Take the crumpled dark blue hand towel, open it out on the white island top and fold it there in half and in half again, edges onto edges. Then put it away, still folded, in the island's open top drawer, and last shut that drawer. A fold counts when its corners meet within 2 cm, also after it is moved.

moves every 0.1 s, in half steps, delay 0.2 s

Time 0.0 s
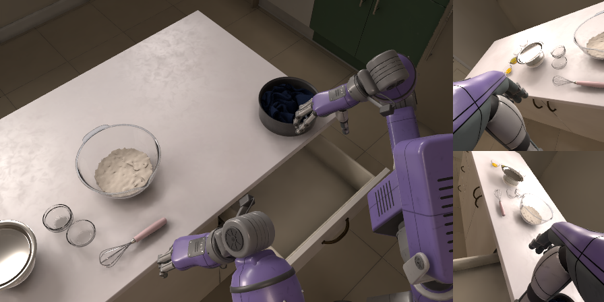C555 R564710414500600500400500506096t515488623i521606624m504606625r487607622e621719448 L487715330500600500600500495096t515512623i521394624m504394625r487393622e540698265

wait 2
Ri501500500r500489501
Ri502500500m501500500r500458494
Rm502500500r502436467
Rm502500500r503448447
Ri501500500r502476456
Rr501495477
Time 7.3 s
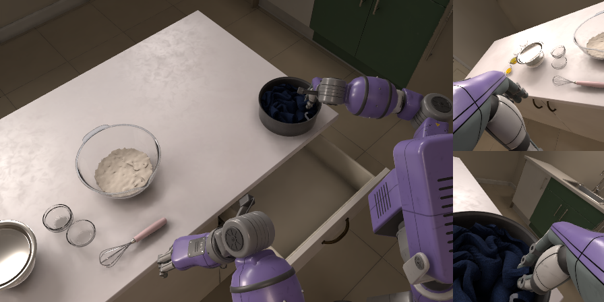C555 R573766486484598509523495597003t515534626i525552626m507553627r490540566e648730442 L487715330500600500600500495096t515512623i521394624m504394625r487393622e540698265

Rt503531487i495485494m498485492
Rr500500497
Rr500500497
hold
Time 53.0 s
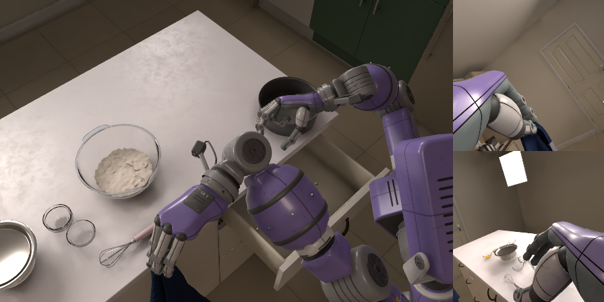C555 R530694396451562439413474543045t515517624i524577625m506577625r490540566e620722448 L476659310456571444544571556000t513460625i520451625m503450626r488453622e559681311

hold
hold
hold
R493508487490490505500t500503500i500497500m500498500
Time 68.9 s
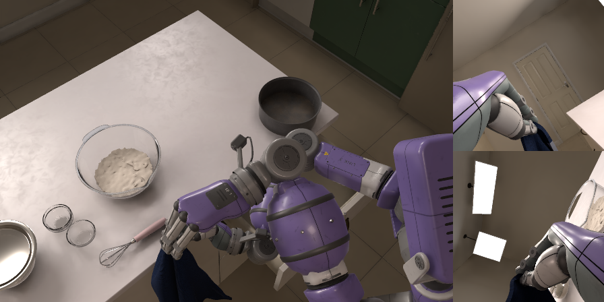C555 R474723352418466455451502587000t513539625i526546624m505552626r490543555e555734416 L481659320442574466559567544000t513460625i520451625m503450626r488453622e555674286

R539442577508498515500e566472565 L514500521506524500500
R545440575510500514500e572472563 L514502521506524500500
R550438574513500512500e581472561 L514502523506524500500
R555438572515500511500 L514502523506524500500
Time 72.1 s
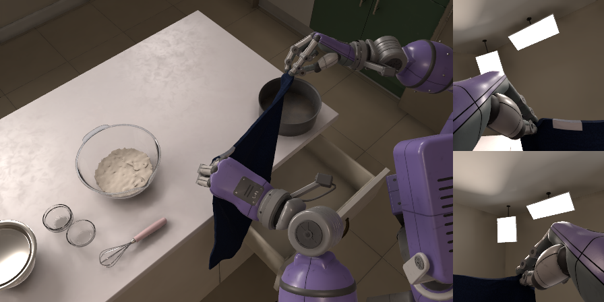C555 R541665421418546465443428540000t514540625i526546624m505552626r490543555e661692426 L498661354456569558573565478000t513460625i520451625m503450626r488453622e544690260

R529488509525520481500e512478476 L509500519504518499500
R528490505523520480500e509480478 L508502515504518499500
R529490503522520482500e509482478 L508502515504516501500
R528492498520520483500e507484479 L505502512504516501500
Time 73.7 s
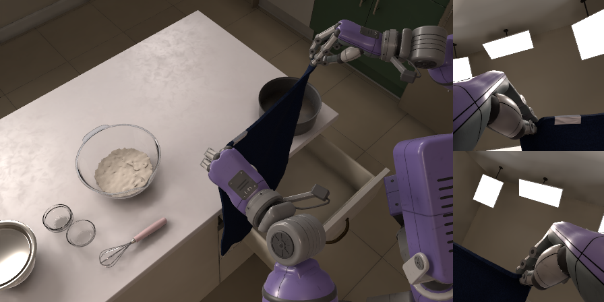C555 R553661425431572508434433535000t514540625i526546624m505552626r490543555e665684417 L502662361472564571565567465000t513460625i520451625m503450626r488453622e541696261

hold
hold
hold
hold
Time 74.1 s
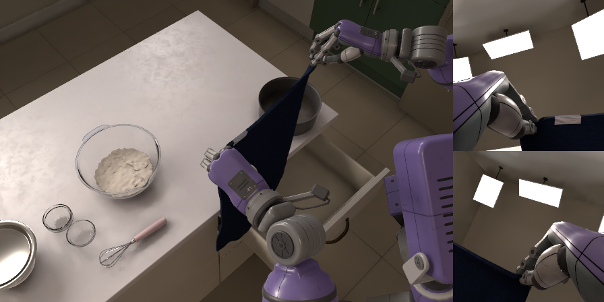C555 R553661425431572508434433535000t514540625i526546624m505552626r490543555e665684417 L502662361472564571565567465000t513460625i520451625m503450626r488453622e541696261

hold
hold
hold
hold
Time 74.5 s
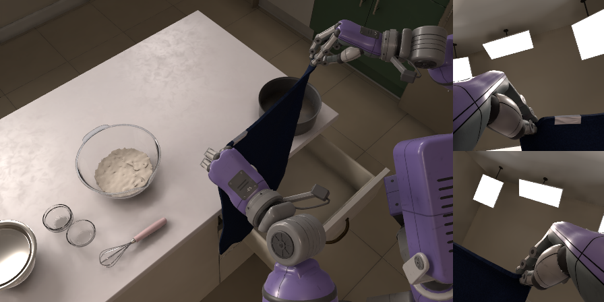C555 R553661425431572508434433535000t514540625i526546624m505552626r490543555e665684417 L502662361472564571565567465000t513460625i520451625m503450626r488453622e541696261

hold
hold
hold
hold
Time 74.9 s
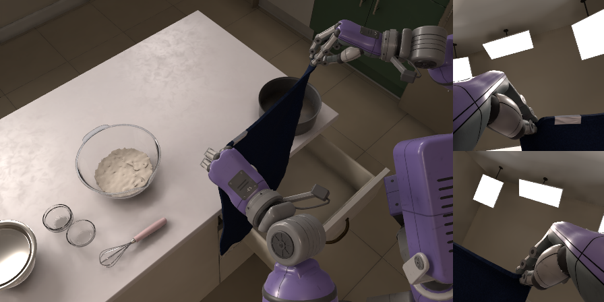C555 R553661425431572508434433535000t514540625i526546624m505552626r490543555e665684417 L502662361472564571565567465000t513460625i520451625m503450626r488453622e541696261

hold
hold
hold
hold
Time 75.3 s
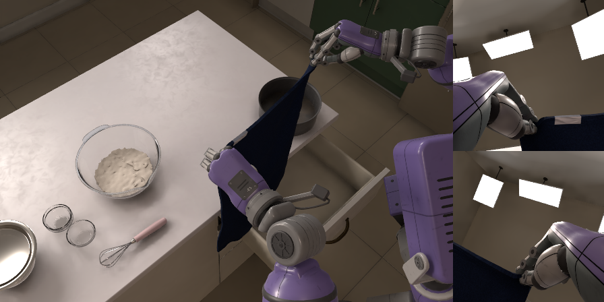C555 R553661425431572508434433535000t514540625i526546624m505552626r490543555e665684417 L502662361472564571565567465000t513460625i520451625m503450626r488453622e541696261

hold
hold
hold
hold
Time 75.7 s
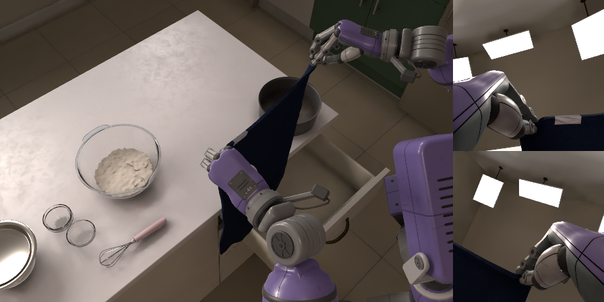C555 R553661425431572508434433535000t514540625i526546624m505552626r490543555e665684417 L502662361472564571565567465000t513460625i520451625m503450626r488453622e541696261

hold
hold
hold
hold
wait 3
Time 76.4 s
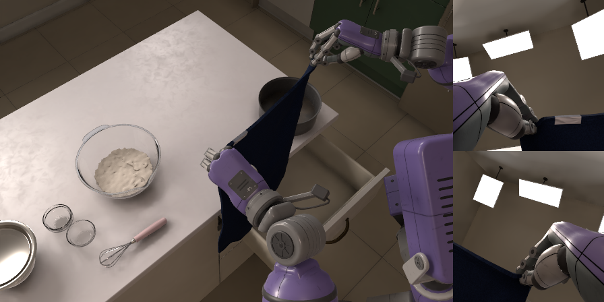C555 R553661425431572508434433535000t514540625i526546624m505552626r490543555e665684417 L502662361472564571565567465000t513460625i520451625m503450626r488453622e541696261

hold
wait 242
R501528504498502493500e497514516 L500538506500502500500
R501558509497506484500e491526529 L500576513500504500500
R498576512494508479500e486532538 L497600516500506500500
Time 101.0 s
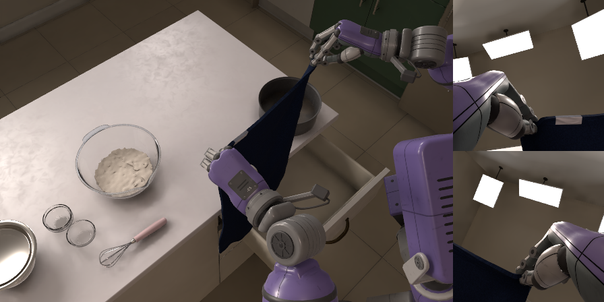C555 R553662425431572508434433535000t514540625i526546624m505552626r490543555e665684417 L502662361472564571565567465000t513460625i520450625m503451626r488453622e541696261

R498574514495510477500e484532539 L498596514500506500500
R500572513495510477500e477530539 L502594513500506500500
R501570511496510480500e485524527 L502592513500506500500
R500572513496508480500e494510511 L500594515498506499500
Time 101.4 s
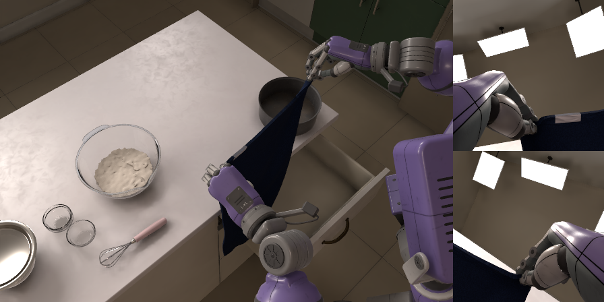C555 R553677428443581509428445542000t514540625i526546624m505552626r490543555e663690424 L502681364475564572564567463000t513460625i520450625m503451626r488453622e538707258

R498572514496508480500 L498596514499506497500
R498572514496508480500 L497594516
R496574513495510477500 L494594519498504499500
R493570515495510477500 L490590524496504499500
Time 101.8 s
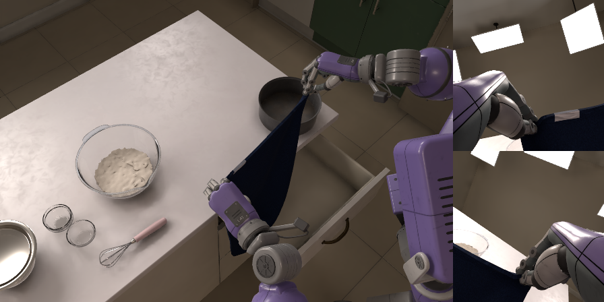C555 R553692430455589509424457548000t514540625i525546624m505552626r490543555e661693427 L502701367478565573563567460000t513460625i520450625m503451626r488453622e537719256

R489570515496508478500 L486588525494504498500
R486572517496508478500 L483592526494502498500
R486572517496508478500 L483590526494502500500
R486572517496508478500 L483590526494502500500
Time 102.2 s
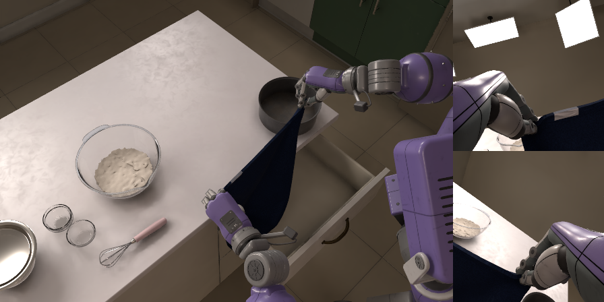C555 R552708433470595508421471554000t514540625i525546624m505552626r490543555e659691428 L500720372480567572562565456000t513460625i520450626m503451626r488453622e536731257

R486570517496508480500 L483586526494502500500
R486570519496508480500 L485590527494502498500
R486566519496508480500 L486586525494502498500
R491544510498504487500 L489554515496500499500
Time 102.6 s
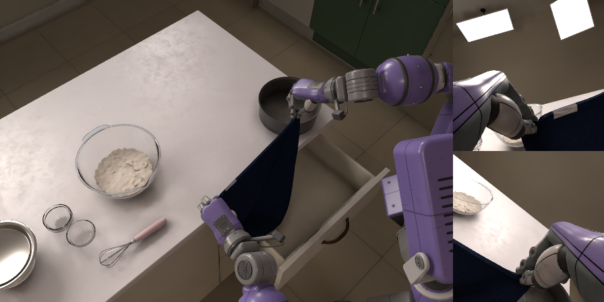C555 R550722437485599507421484559000t514540625i525546624m505552626r490543555e652688430 L496738378482570569561563453000t513460625i520450626m503451626r488453622e537740262

R497516503 L496520505
hold
hold
L498500499
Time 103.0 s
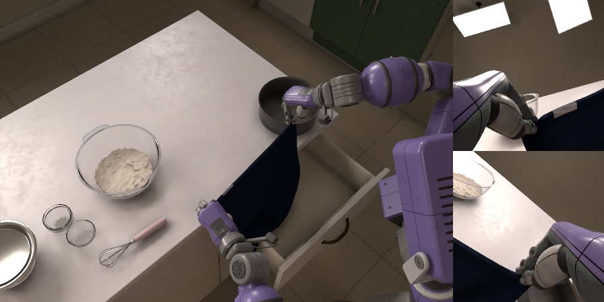C555 R549730439493600505422491562000t514540625i525546624m505552626r490543555e646687432 L495748380482571568562562451000t513460625i520450626m503451626r488453622e538745265

hold
hold
hold
hold
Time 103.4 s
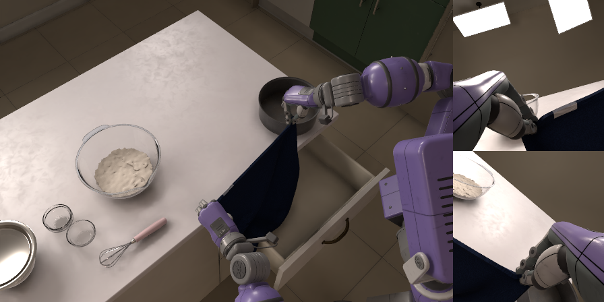C555 R549730439493600505422491562000t514540625i526546624m505552626r490543555e646687432 L495748380482572568562561451000t513460625i520450626m503451626r488453622e538745265

hold
hold
hold
hold
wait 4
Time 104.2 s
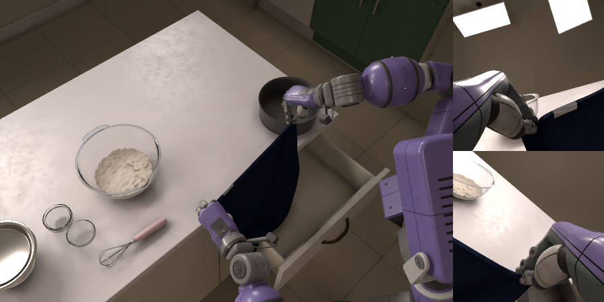C555 R549730439493600505422491562000t514540625i526546624m505552626r490543555e647687432 L495748380482572568562561451000t513460625i520450626m503451626r488453622e538745265

hold
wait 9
R484504516499500497500 L489504513499498502500
R468510534497500497500 L479508527499498504500
R459516544495500494500 L472512535497498503500
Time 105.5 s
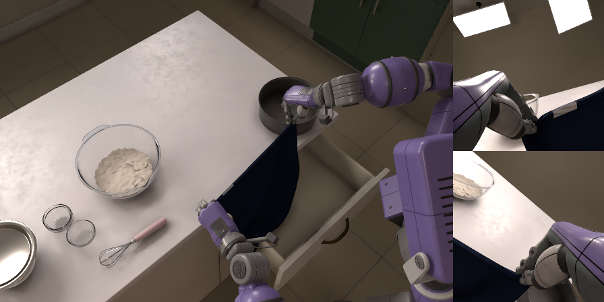C555 R549730439493600505422491562000t514540625i526546624m505552626r490543555e646687432 L495748380482572568562561451000t513460625i520450626m503451626r488453622e538745265

R459516544 L470512535498496506500
R461512542497500497500 L473510533498496506500
R461512542497500497500 L473512531498496506500
R461516542497500495500 L473512531499496504500
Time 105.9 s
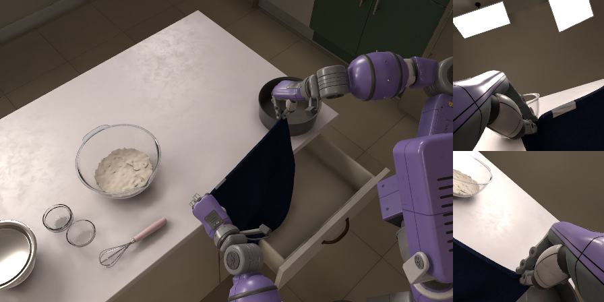C555 R541733446496600503421495562000t514540625i525546624m505552626r490543555e638689436 L490750386479572566561562451000t513460625i520450626m503451626r488453622e537745272

R462520540 L474516530499496504500
R465522537499500497500 L476514528498496506500
R466524535 L480514525498496506500
R465530537 L480518525498498506500
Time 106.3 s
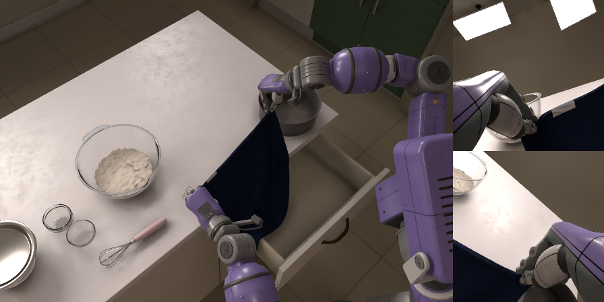C555 R534736455499600501421499562000t514540625i525546624m505552626r490543555e629692440 L484752393476572565560564452000t513460625i520450626m503451626r488453622e537745281

R468536536500498500500 L480520523500498506500e505500531
R469540532 L483520520500498506500e504498528
R471540531500498500500 L486520519500498506500e506502527
R471540531 L484522518500498506500e507506530
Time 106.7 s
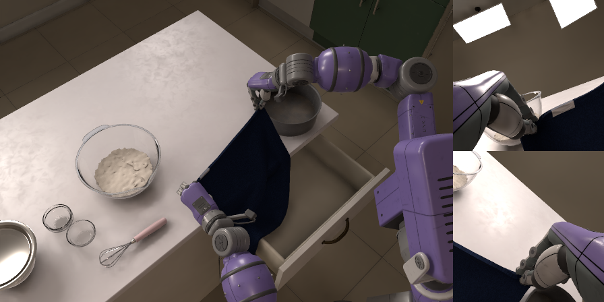C555 R527742462500600500421500561000t514540625i525546624m505552626r490543555e622697443 L480756398471571564559566453000t513460625i520450626m503451626r488453622e538745288

R471542531501498503500 L486522519500498506500e511514531
R472546529 L486524517500498506500
R475546528500498500500 L487522515500498506500
R478546522502496501500 L487522515500498506500
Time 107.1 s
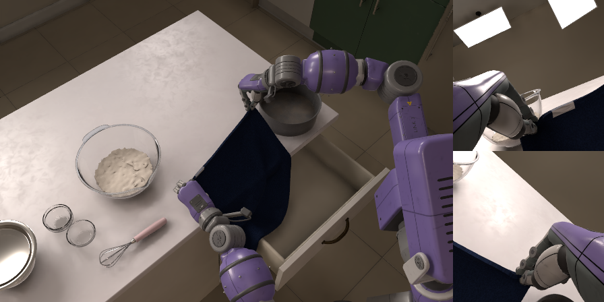C555 R521751468500600500420500560000t514540625i525546624m505552626r490543555e615702445 L476760402468570564556568453000t513460625i520450626m503451626r488453622e540746294

R479546521501496503500 L488522513500500506500
R481548519501496503500 L489524513500500506500
R482548517501496503500 L490522512500500506500
R483550515 L490524512500498506500
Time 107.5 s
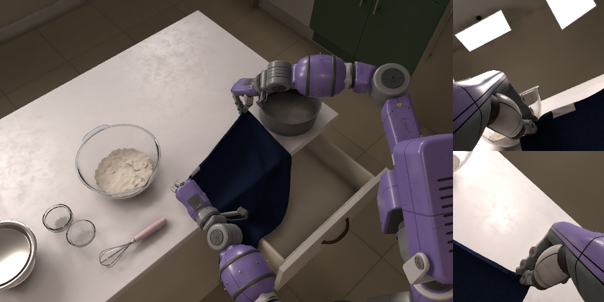C555 R516760473500600500419500558000t514540625i525546624m505552626r490543555e610704445 L474765405464569563553571454000t513460625i520450626m503451626r488453622e543749300

R484550516501498503500 L489522509500498506500
R484550516503496503500 L490522512500498506500
R485550514 L493522510500500506500
R491530510501498503500 L496514507499500504500
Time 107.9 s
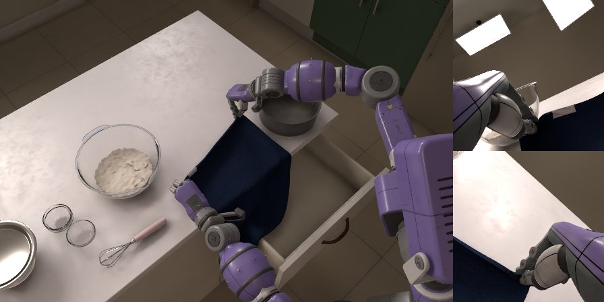C555 R512770477499600501417498556000t514540625i525546624m505552626r490543555e604706445 L471770407461567563551573454000t513460625i520450626m503451626r488453622e547751306

R496512505
hold
L501500498
hold
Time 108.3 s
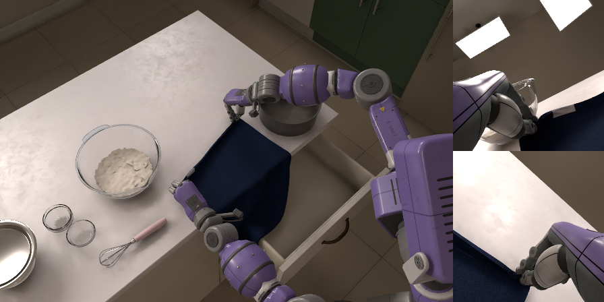C555 R510777479497600502417497555000t514540625i525546624m505552626r490543555e601708444 L470773409459566563548574454000t513460625i520450626m503451626r488453622e549751311

hold
hold
hold
hold
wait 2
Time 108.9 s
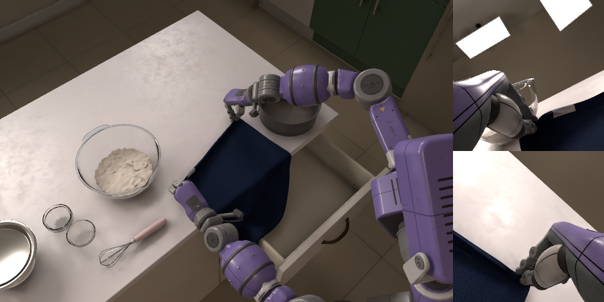C555 R510777479497600502417496555000t514540625i525546624m505552626r490543555e601708444 L470773409459566563549574454000t513460625i520450626m503451626r488453622e549751311

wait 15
Rt504528487i494491495m500486492
Rt503521492i497499500m501489494r500499501
Rt501498500i501520504m501506500r500493511
Rt501470503i502541504m499530503r499502544
R500500500t501454500i501551501m498547501r497535564
Rt501456498i497542496m498544499r498566553
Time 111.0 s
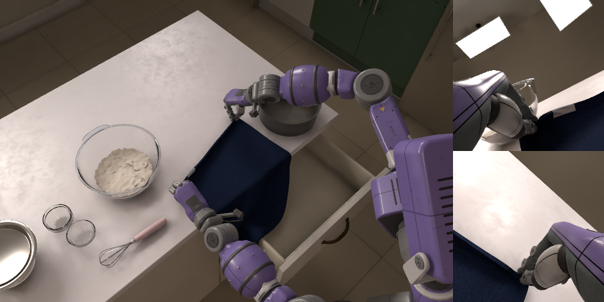C555 R510777479497600502417496555000t514540625i523549625m508553626r490541558e601708444 L470773409459566563549574454000t513460625i520450626m503451626r488453622e549751311

Rt500471495m497526496r499559525
Rt500486497i497511497m498512497
Rm499505498r500513498
Rt500497499r500508499
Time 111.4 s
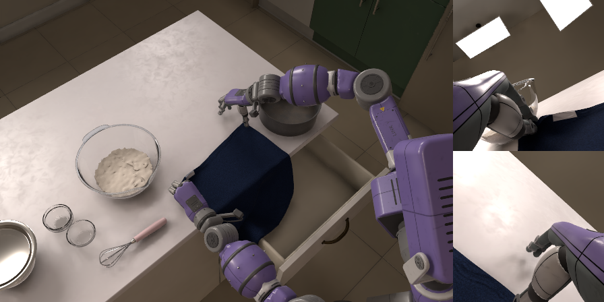C555 R510777479497600502417496555090t515495625i522599626m505601627r488593624e601708444 L470773408459566563549574454000t513460625i520450626m503451626r488453622e549751311

hold
Rm500501500
hold
hold
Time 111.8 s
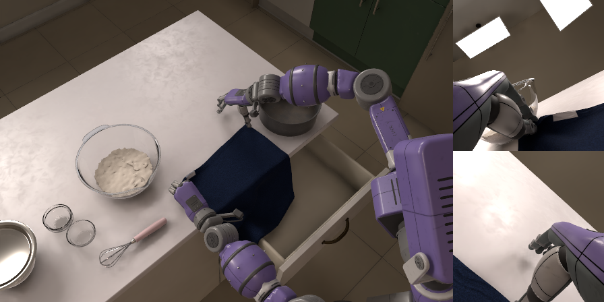C555 R510777479497600502416496555096t515488623i521604625m504606625r488607622e601708444 L470773408459566563549574454000t513460625i520450626m503451626r488453622e549751311

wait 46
R497474476505486497500
R497452451513474493500
R499450437516468495500
R501470435516468495500
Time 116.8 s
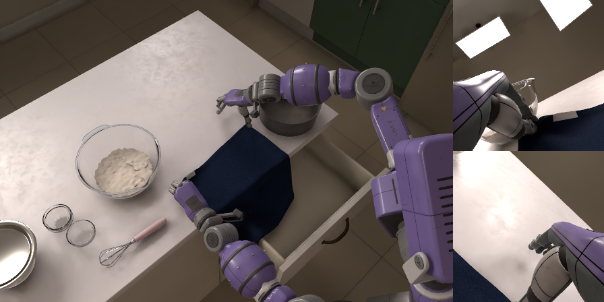C555 R510774476498600504413496549096t515488623i521604625m504607625r488607622e601707444 L470773409459566563549574454000t513460625i520450626m503451626r488453622e549751311

R503488438516468497500
R505498439518468497500
R505502437519468500500
R506504435519468500500e517512505
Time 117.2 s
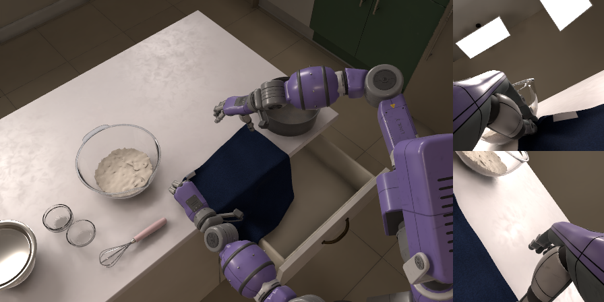C555 R510768463499599517404494528096t515488623i521604625m504607625r488607622e606704445 L470773409459566563549574454000t513460625i520450626m503451626r488453622e549751311

R505506432519468500500e513510504
R504508434519468500500e510500501
R506508435517468499500e504496499
R507506433517468499500
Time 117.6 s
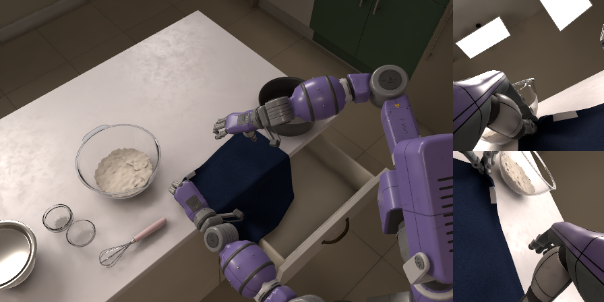C555 R511769450493595530400492504096t515488623i521604625m504607625r488607622e610706446 L470773409459566563549574454000t513460625i520450626m503451626r488453622e549751311

R507508433519468500500
R505508437519468500500
R505510443517468499500
R506514449517470499500
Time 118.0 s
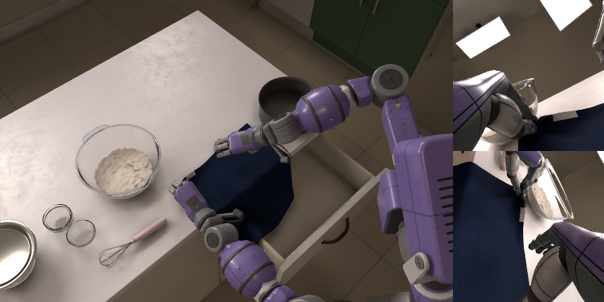C555 R512770437485590541402493480096t515488623i521604625m504607625r488607622e610705445 L470773408459566563549574454000t513460625i520450626m503451626r488453622e549751311

R504516459513478500500
R502518467506488500500
R502520475502494501500
R502522482
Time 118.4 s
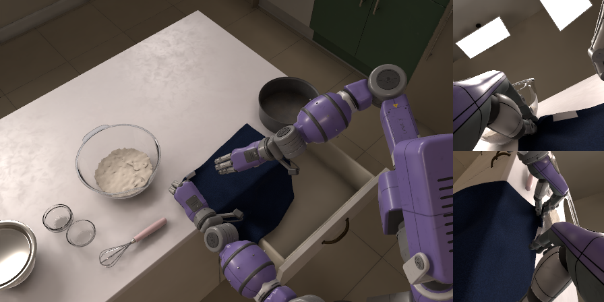C555 R513773427478586547408497462096t515488623i521604625m504607625r488607622e609705445 L470773408459566563549574454000t513460625i520450626m503451626r488453622e549751311

R502524486500498500500
R501524490502498501500
R499524489
R501524490500498500500
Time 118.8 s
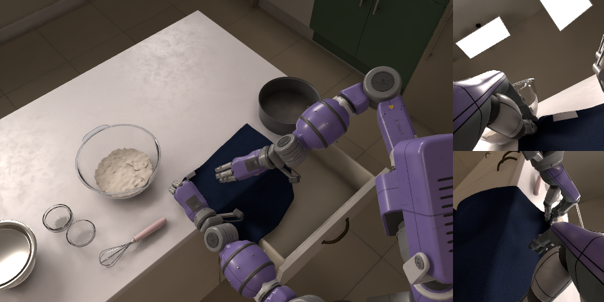C555 R513777424477585547409497460096t515488623i521604625m504607625r488607622e606707445 L470773409459566563549574454000t513460625i520450626m503451626r488453622e549751311

R500514494
R501508498500498500500
hold
Rt503502501i502502499
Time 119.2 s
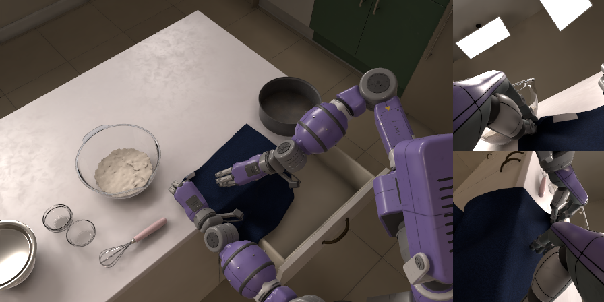C555 R513781422475585547409497459096t513487622i519605625m504607625r488607622e604708445 L470773408459566563549574454000t513460625i520450626m503451626r488453622e549751311

Ri503502499
hold
Rt504503501i504503499
Ri504504499
hold
Rt504503501
hold
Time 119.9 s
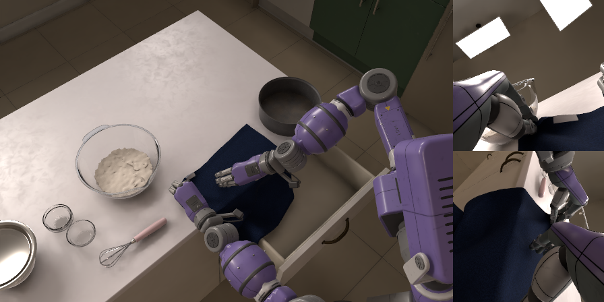C555 R513780422475584547409496458096t514487622i521605624m504607625r488607622e604708445 L470773408459566563549574454000t513460625i520450626m503451626r488453622e549751311

hold
Rt505504501
hold
Rt505505501i502499500
hold
Rt505503501i502498501
hold
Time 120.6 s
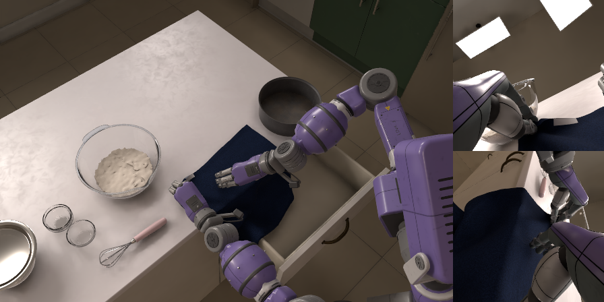C555 R513780422475584547409497458096t515489623i522608623m504607625r488607622e604708445 L470773408459566563549574454000t513460625i520450626m503451626r488453622e549751311

Ri502497501
hold
Ri501498501
Rt505502500i501497501
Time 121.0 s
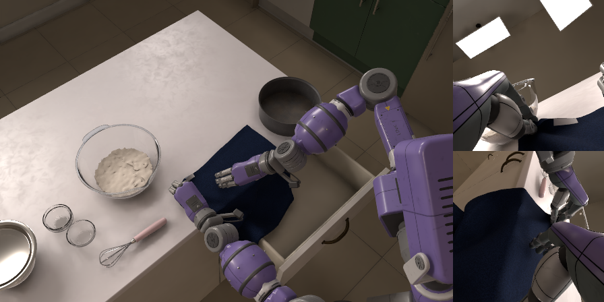C555 R513780422475584547409497458096t515490623i522607624m504607625r488607622e604708445 L470773408459566563549574454000t513460625i520450626m503451626r488453622e549751311

hold
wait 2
Ri500497501
hold
Ri500496501
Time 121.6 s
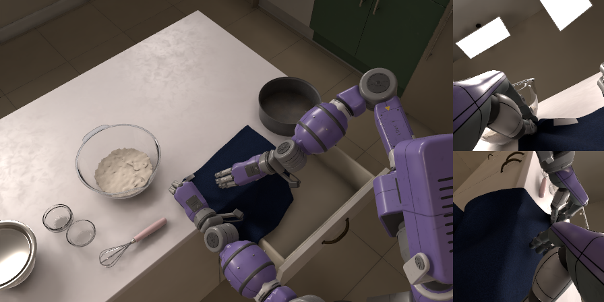C555 R513780422475585547409497458096t515490623i522607624m504607625r488607622e604708445 L470773408459566563549574454000t513460625i520450626m503451626r488453622e549751311

hold
Rt505501501
Ri501496501
Rt506502501i501494502
Ri501493502
Ri501493502
Ri501492502
hold
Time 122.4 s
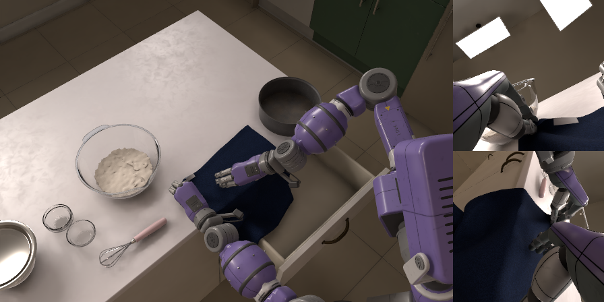C555 R512780422475584547409497458096t516490623i521602625m504607625r488607622e604708445 L470773408459566563549574454000t513460625i520450626m503451626r488453622e549751311

Rt505502500i501492502
hold
Ri501493502
Rt504501500
hold
Rt503501500
Ri501495501
Ri501496500
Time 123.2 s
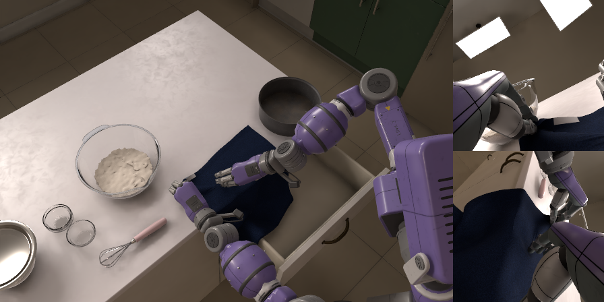C555 R512780422475584547409496458096t517491622i520597627m504607625r488607622e604708445 L470773408459566563549574454000t513460625i520450626m503451626r488453622e549751311

Ri502497500
Rt502501500
Ri502495501
Ri502495502
Ri502494502
hold
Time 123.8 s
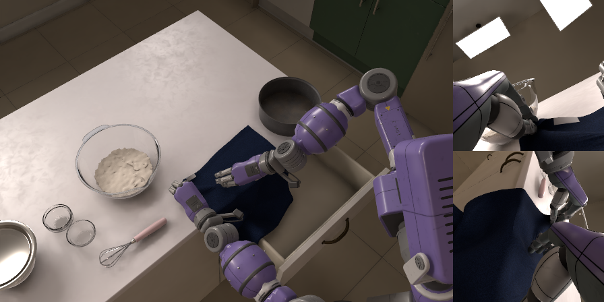C555 R512780422475584547409496458096t516491622i520597626m504607625r488607622e604708445 L470773408459566563549574454000t513460625i520450626m503451626r488453622e549751311

Ri502498500
Ri502499500
Ri502500499
Ri502498500
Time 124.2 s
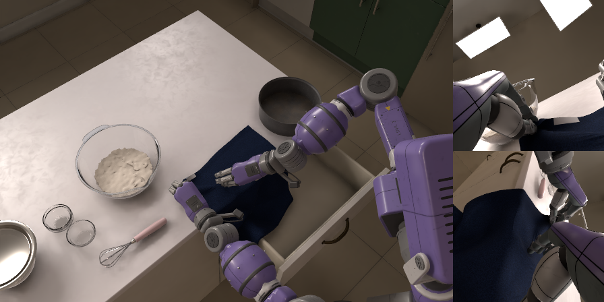C555 R512780422474584547409496458095t516491622i520596627m504607625r488607622e605709445 L470773408459566563549574454000t513460625i520450626m503451626r488453622e549751311

Ri502497501
hold
Ri502496501
Ri502497500
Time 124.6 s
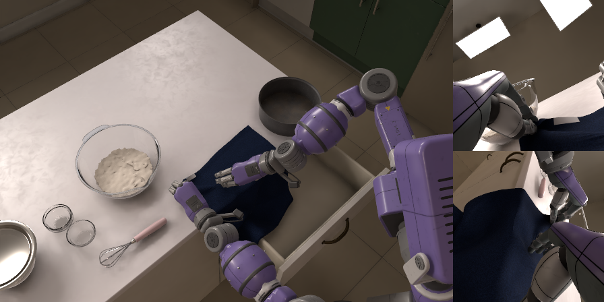C555 R512780422475584547409496458096t516491622i520597626m504607625r488607622e604708445 L470773408459566563549574454000t513460625i520450626m503451626r488453622e549751311

Ri502498500
Ri502497501
hold
Ri502496501
